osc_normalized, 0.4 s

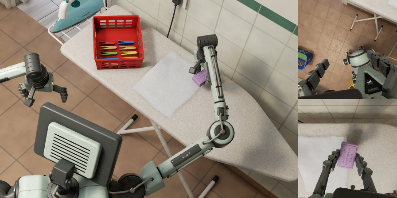R 563 -554 954, 8 -13 -99, -85 -53 0, 49. L 403 58 1091, 17 -3 -99, -17 -98 0, 116. Camera -446 -124 2397, 53 -11 -84, -10 -99 7

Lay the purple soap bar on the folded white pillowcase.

[0.041, 0.323, -0.003, 0.001, -0.004, 0.143, 0.28, 0.000, 0.000, 0.000, 0.000, 0.000, 0.000, -1.00]
